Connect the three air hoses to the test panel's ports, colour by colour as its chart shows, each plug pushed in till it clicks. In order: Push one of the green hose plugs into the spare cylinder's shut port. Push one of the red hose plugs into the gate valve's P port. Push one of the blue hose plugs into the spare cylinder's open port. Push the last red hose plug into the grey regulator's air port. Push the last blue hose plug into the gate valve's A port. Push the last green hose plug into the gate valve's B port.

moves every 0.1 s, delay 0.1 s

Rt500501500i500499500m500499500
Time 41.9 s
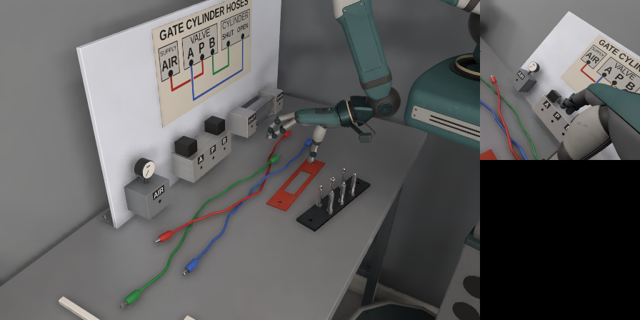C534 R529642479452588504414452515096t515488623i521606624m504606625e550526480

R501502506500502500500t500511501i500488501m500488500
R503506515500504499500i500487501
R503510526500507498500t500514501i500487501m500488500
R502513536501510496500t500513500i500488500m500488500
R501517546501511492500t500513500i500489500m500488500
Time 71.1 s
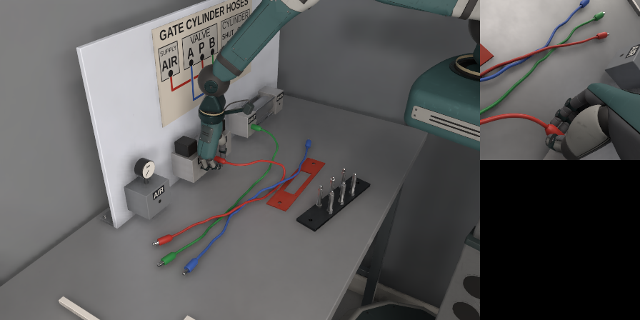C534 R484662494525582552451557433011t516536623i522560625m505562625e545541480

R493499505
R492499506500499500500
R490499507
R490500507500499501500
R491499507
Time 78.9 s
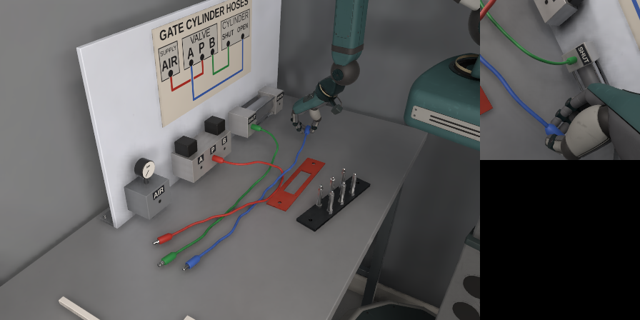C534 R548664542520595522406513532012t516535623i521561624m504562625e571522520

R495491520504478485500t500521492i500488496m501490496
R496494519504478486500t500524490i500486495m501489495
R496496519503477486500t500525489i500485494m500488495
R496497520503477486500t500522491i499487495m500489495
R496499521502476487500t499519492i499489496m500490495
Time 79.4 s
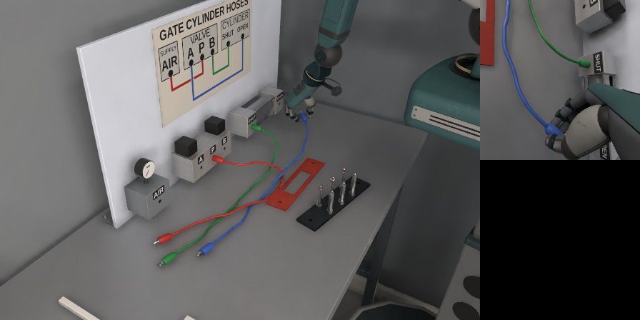C534 R546659552532586540407537494011t516535623i521561624m505562625e574518519

R496500522502476488500t500522491i499488495m501489495
R496501523501476488500t500525489i499485494
R494502522500477489500
R492503521500478490500
R491505520500480492500
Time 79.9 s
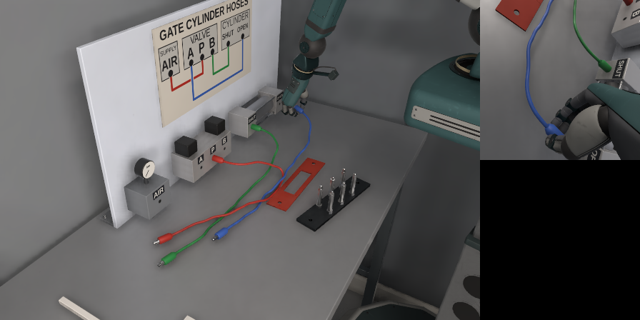C534 R543659564530578555428556459011t515535623i521561624m505561625e573522522

R490506518500483494500
R492506514499488495500t500522491i500488495
R493505510499492497500t499516494i500491497m500491496
R496503505500495498500
hold
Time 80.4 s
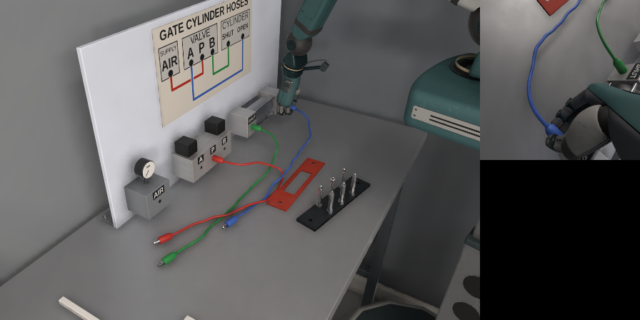C534 R538662573522576561448563442011t515535623i521561624m505561625e572529526

Ri500491497
hold
hold
hold
hold
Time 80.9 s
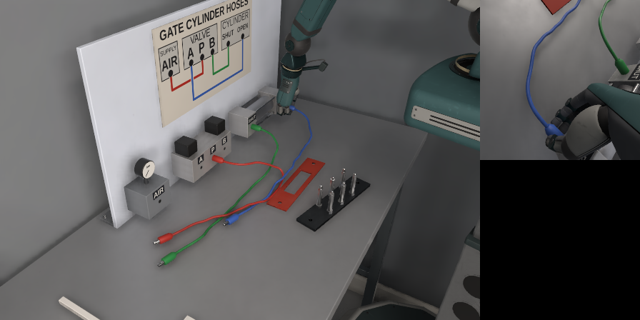C534 R538662573521576562450563441011t515535623i521561624m504561625e572529526

hold
R499499502499499499500
R498498503497498497500
R498498503497497496500
R498498503497497496500
R497499502
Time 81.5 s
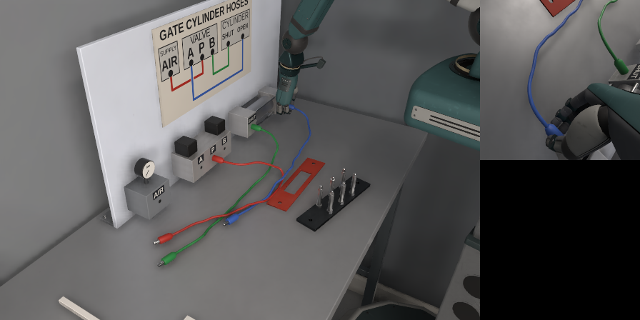C534 R537662574522577560453563438011t515535623i521561624m504561624e571530526

R496499502499500499500
R496500501
R496499502
R496499502
R497500502
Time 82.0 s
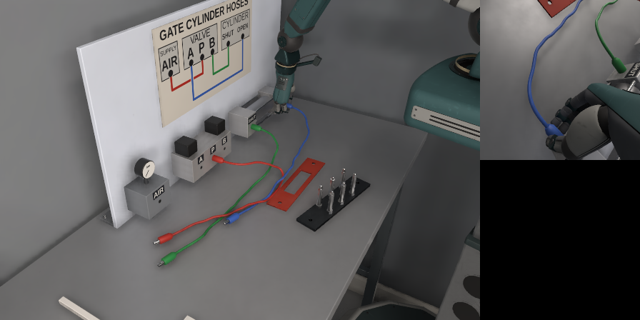C534 R536661575523577559456562436011t514535623i521561624m504561624e571532526

Rt500519493i499490497m500490495
R499500502t501522491i499488495m500489494
Rt501524490i499486495m500488494
hold
hold
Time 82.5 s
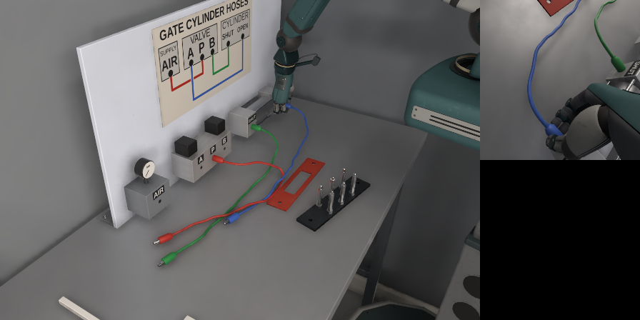C534 R535662575524577559456562436011t514535623i521561624m504561624e570533526

R498498501501499500500
R498498501501498500500
R497498502501498500500
hold
R496499503
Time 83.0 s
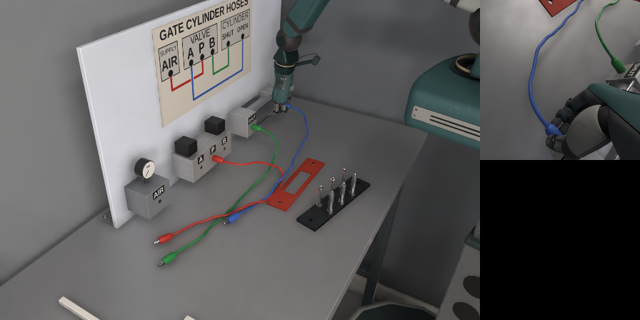C534 R535661575522577560457563435010t514535623i521561624m504561624e570532526

R495500504501499500500
R494500504
R493500505
R491500507501499500500
R489500509
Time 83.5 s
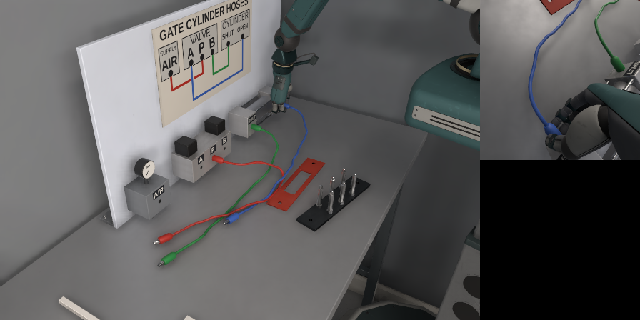C534 R533661576522577559458562434010t516535623i521561625m504560623e570534526

R489499508501499501500
R491499507t502526488i499484493m501494498
R493499506
R497499503
R499499502501501501500
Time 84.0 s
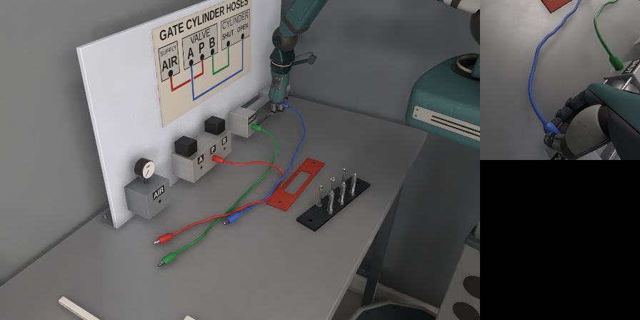C534 R532661577521577560459563434009t518536623i521561624m505560623e569535526

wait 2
Rt500518493i500488496m500495498
R499500502t500505498i500497499m500498499
Rt500499500i500501500m500501500
R499499500t500497500i499503500m500503500
R499494494t500494500i500505500m500506500
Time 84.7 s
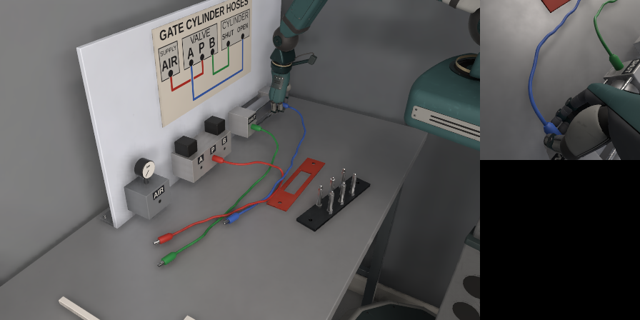C534 R532661576521577560458563434013t518534623i521563625m505561623e570534526

R500488488t499488500i500510500m499511501
R507484483501506502500t498489501i500507501m499512502
R515484480501515505500t498493501m499505502
R521486481501523507500
R524487484501528508500m500498500
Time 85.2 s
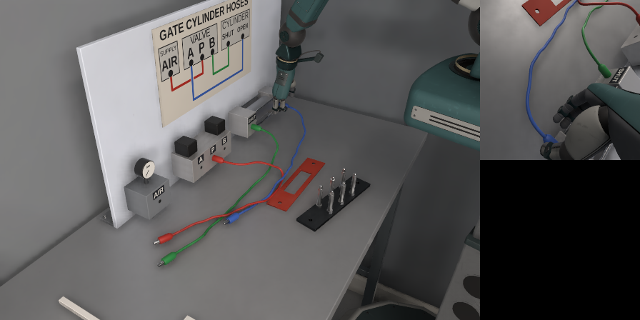C534 R536655569526577558446561442035t516522624i521572625m504573626e571525523

R523487488501531509500
R521487492500532510500
R521487495500531511500
R521487496500531511500
R522487497499531511500
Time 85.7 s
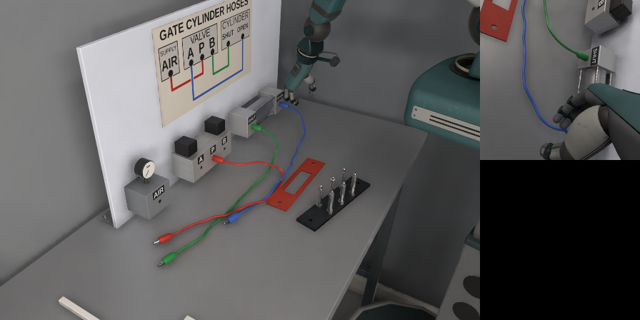C534 R548648563539583541414549483034t516522624i521572626m504571625e579513520

R522486498499531512500
R523487499499531512500
R524489500499531512500
R525489501498530512500
R526488502499529512500
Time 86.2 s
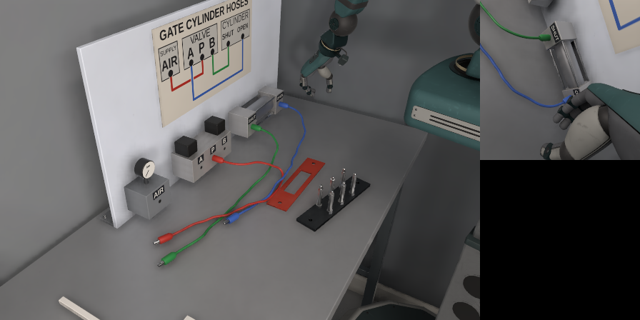C534 R560642561536592517410529533034t516522624i521572626m504571625e588504518

R524489503499525511500
R523491504499520509500
R519494505500515506500
R515496505500511504500
R510498503500506502500
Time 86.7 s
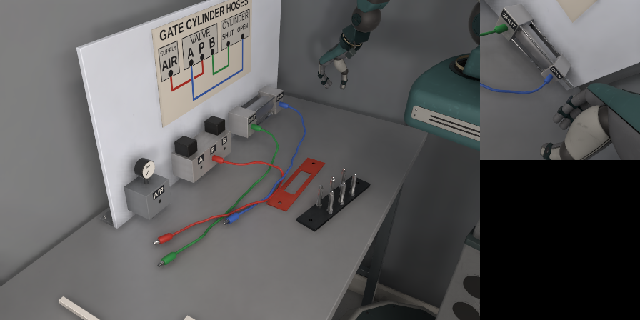C534 R570637562524597504426516565034t516522624i521572626m504571625e597499518

hold
hold
hold
B498500502
B490500507
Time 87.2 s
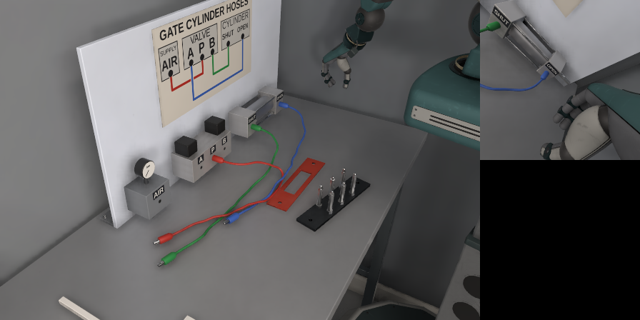C534 R572637563523597503428515568034t516522624i521572626m504571625e598498518

B479500515
B468499523
R501499497 B458499531
B449498536
B442498541
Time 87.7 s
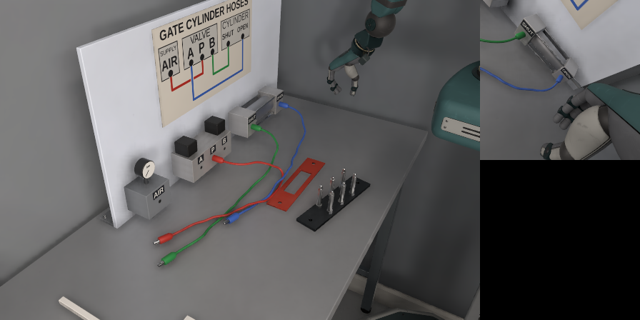C534 R576637547523597505423515562034t516522624i521572626m504571625e604499507

B436497545
B433497547
B431497549
B430497549
B432497548
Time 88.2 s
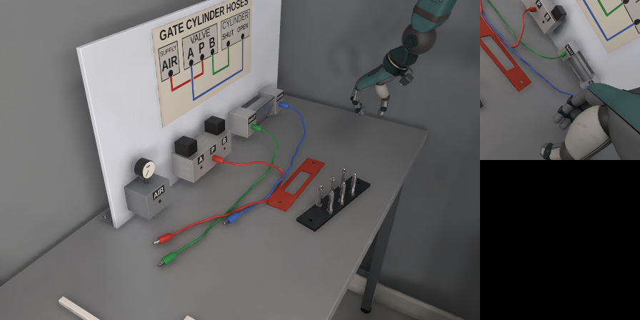C534 R588637514522597509413515548034t516522624i521572626m504571625e622499480

B436497545
B442498541
B449498536
B458498530
B468499523
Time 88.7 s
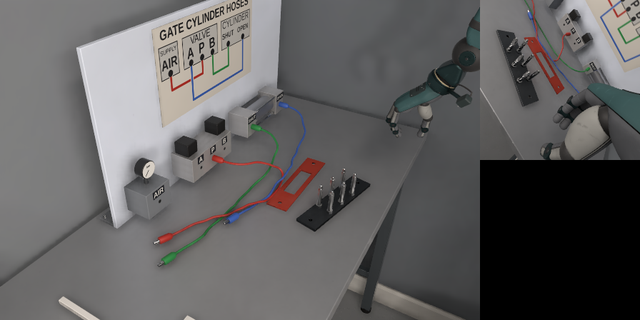C534 R604637486520597512407515534034t516522624i521572626m504571625e644499457

B479499513
R499501502 B490500506
B499500505
B504500512
B507500523
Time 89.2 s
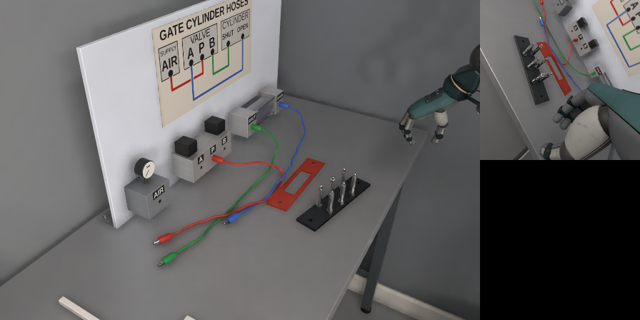C534 R608637480519597513406515530034t516522624i521572626m504571625e651499451

R500499499 B510500534
R500499499 B512500543
R499500499 B515500552
B518501559
B520501567
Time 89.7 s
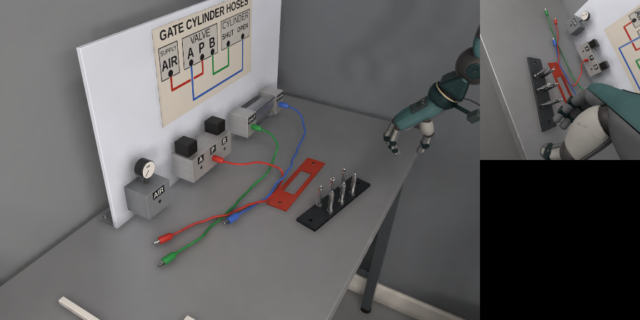C534 R594637466517597515402515517034t516522624i521572626m504571625e642499444

B521501572
B523501577
R500500499 B525502582
B525502585
B525502586
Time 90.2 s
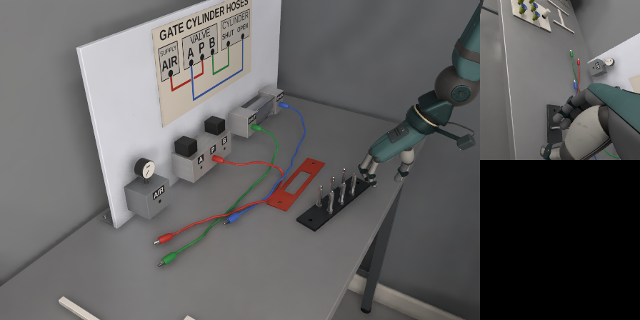C534 R573637435513597519402515490034t516522624i521572626m504571625e625499427

B525502585
B525502584
B525502582
B524502579
B522502573
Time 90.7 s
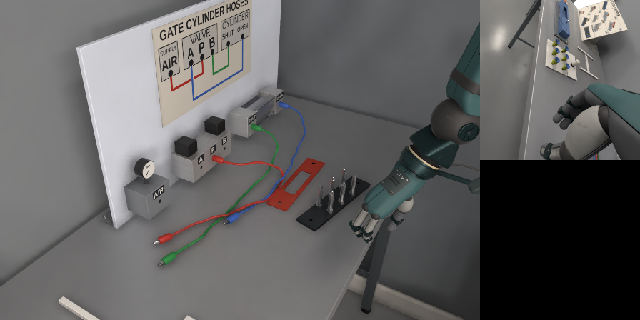C534 R560637395506597522409515461034t516522624i521572626m504571625e612499403

B520501567
B518501559
B516501552
R500500500 B513501544
R500500501 B510501534
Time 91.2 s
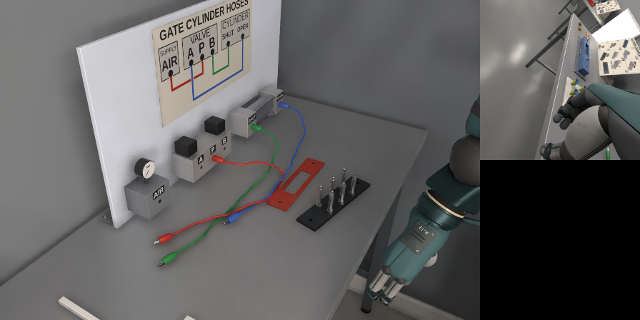C534 R558637364501597523420515442034t516522624i521572626m504571625e607499383

B507501523
B505500513
R500500501 B503500503
B507500493
B516500483
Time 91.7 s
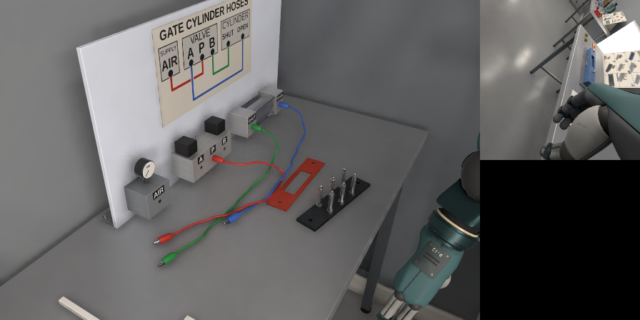C534 R559637356500597523424515437034t516522624i521572626m504571625e607499376

B527500474
R497501498500501499500 B537499465
B545498456
R498500501 B553498449
B559497444
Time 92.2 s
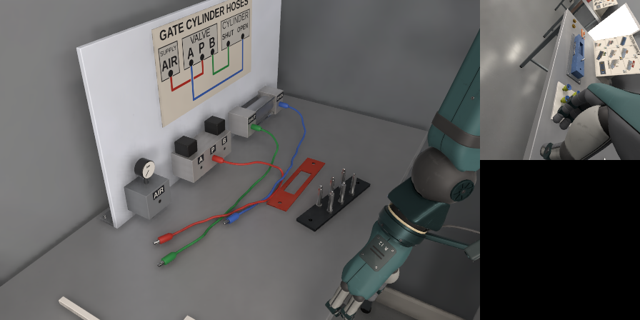C534 R539637359503597523416515447034t516522624i521572626m504571625e592499374

B564497439
B568496435
B571496434
R500500501 B572496433
B571496434
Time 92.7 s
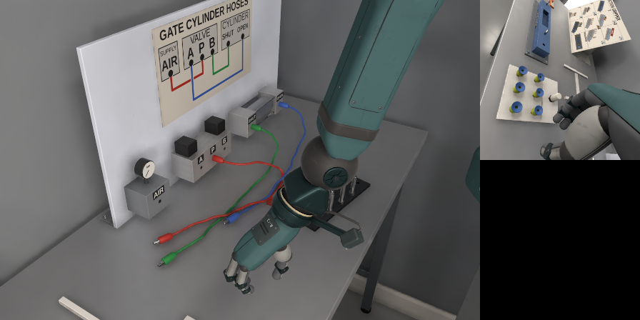C534 R502637372508597522407515468034t516522624i521572626m504571625e558499374

B569496434
B565496438
B561496443
B554497450
B546498458
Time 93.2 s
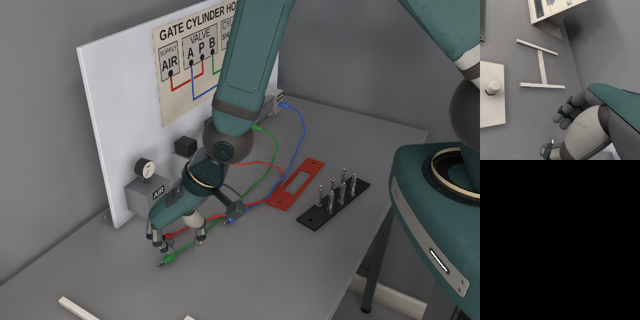C534 R470637393513597519402515490034t516522624i521572626m504571625e523499382

B538498465
B529499473
R501500500 B519499483
R501499498 B509499493
hold
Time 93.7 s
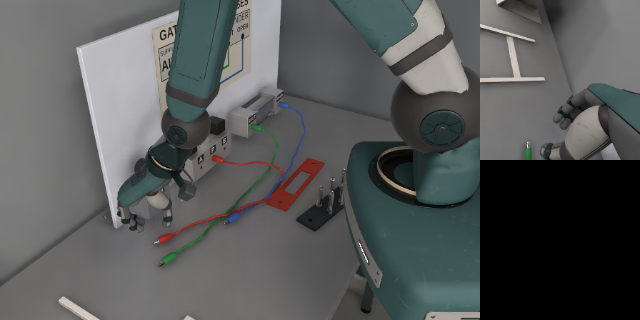C534 R456638404515597518401515500034t516522624i521572626m504571625e506499389

R502499500
hold
hold
hold
hold
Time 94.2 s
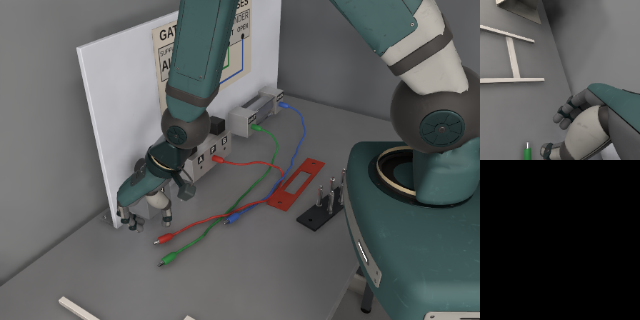C534 R456637404515597518401515500034t516522624i521572626m504571625e506499389

R501504508499504501500t499502500i500498500m500498500 B500500500
R500510517498509502500t500504499i500497499
R500514524496514503500t500501500i500499500m500499500
R502516529495518505500t500505499i500497499m500499499
R504517532494522507500t500499500i500501500m499500500
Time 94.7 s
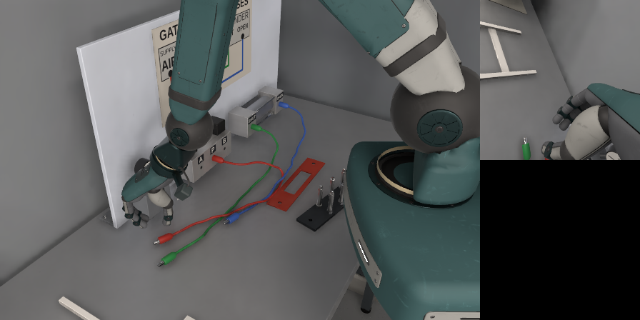C534 R456642411514598511402512514030t515524624i521570625m504570625e504502393

R505518536493525509500t500503500i500498500m500498500
R505519539493527510500t500498501i500501501m500500501
R506521539493526510500
R506522535494523509500m500501500
R504523529495519507500
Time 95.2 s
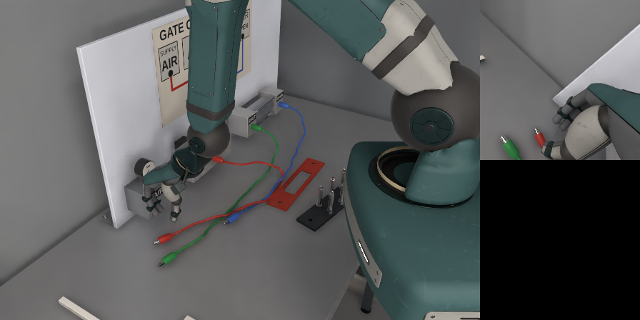C534 R458652428499600495417502555030t515525625i521569626m504569626e500512407

R503522521497513505500
R503518513498508504500
R502510506
hold
R501500501500500500500
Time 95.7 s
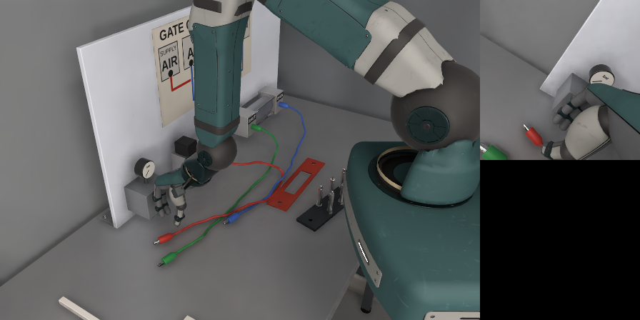C534 R459660435491599491427500569030t515524625i521570626m504569625e498522415

R501500500
R500501500
R496505498500499500500
R492510496500498500500
R490515496500498500500
R491518497500498500500
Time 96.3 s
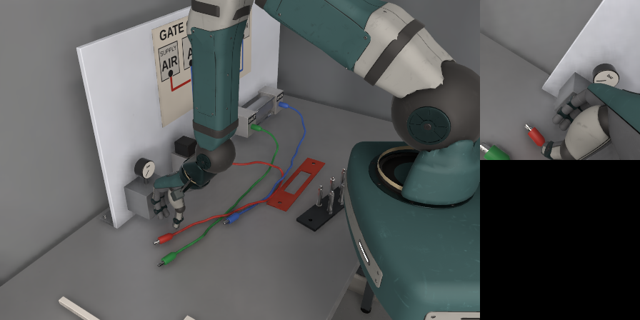C534 R457662435491599491427500568030t515524625i521570626m504569625e496524415

R494519498
R497518499
R499515499
R500512500
R500510500
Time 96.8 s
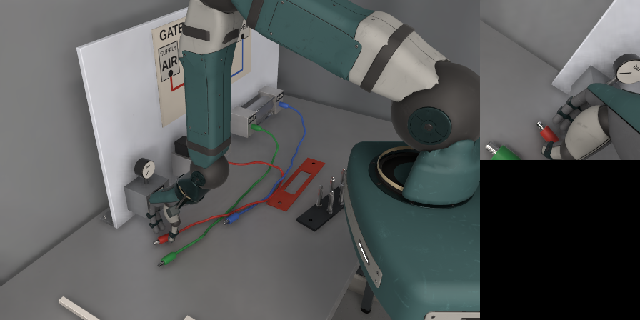C534 R455672434491599491425500567030t515524625i521570626m504569625e492533416

R500508500
hold
hold
R499502499t500506500i500494500m500496501
hold
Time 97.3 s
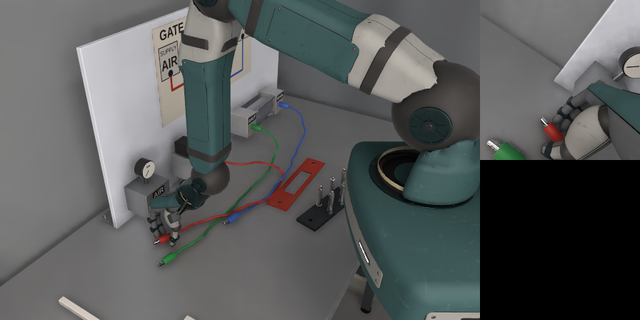C534 R455674434491599491425499567030t515524625i521570626m504569625e491536417

Ri500494500m500496501
R501504498t500505499i500496499m500499500
R501505498t501513496i500491497m500496499
R501506498t500501500i501500500m500497501
R501506498t500501500i500498500m500500501
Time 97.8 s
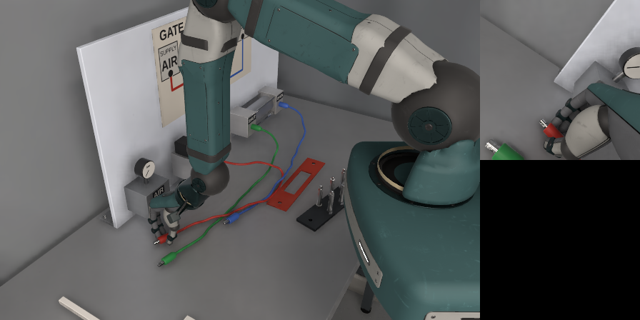C534 R454675434491599491425499567016t515532624i521562625m504565624e491536417

Rt501504499i500495499m500501501
R502506497t501505499i499493498
Rt501504499i500495499
Rt501503500
Rt501505499i500494498m500499501
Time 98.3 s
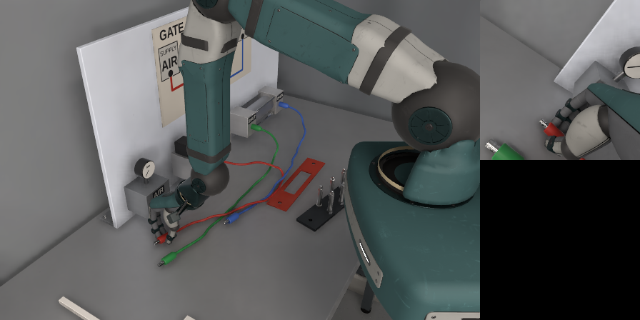C534 R454675434491599491425499567014t515533624i521562625m504563624e491536417

Rt502514496i499487496m500496500
Rt503524490i499481492m500493498
Rt503527488i499479491m500493498
Rt504527488i499478491m500493498
hold
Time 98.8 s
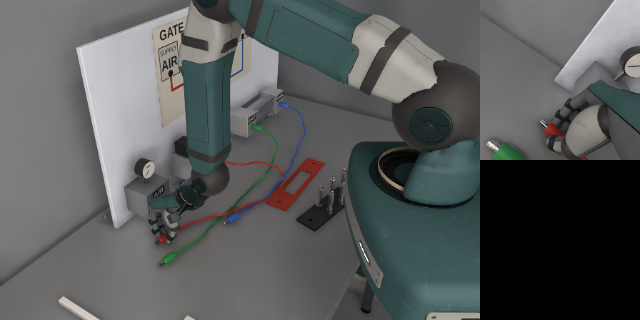C534 R455675434491599491425499567011t515535623i522561625m504561623e491536417

R501504498
R501500499
R500495498
R496489491498499500500
R492484482497499500500t505522492i493485494m500494498
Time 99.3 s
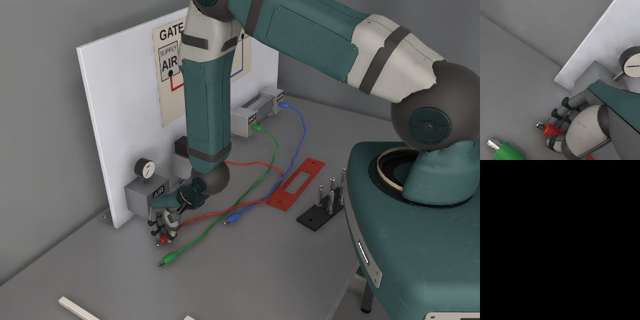C534 R455674434491599491425500567011t514535624i527558625m504562625e492535417

R489479473494500499500t506519493i493487494
R486474468492502499500i494486494
R486470464489504498500t506523491i497483493
R485467462488506497500t506525490i498481492
R486464462487508496500t506528488i499479491m500494498
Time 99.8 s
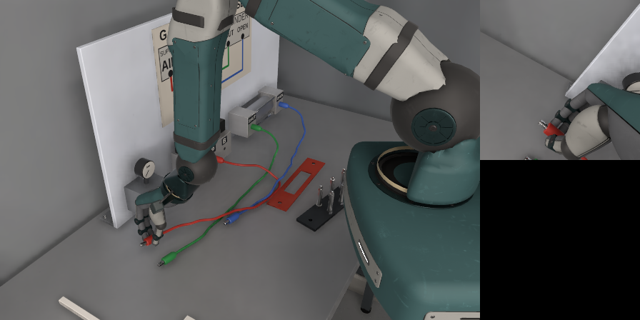C534 R449662420492598479427508568011t515534624i521560625m504560624e492523406

R489461465486511495500
R497458478486516495500
R506459494488519494500m501494497
R515470513489522495500
R520483526490524495500i496478490
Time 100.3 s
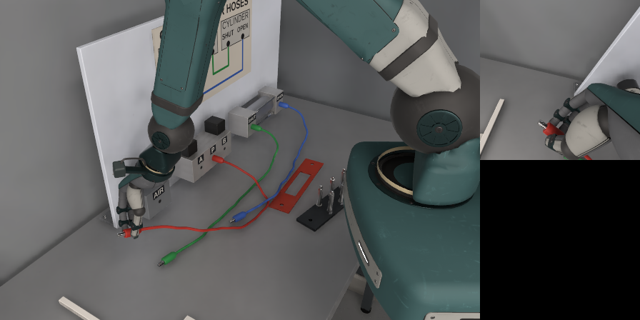C534 R446642407492591459446530578010t516535624i524560625m504560624e501505395

R520494533491525495500
R519501536492525495500
R518506538492525496500
R518511539493525496500
R516516539493525496500
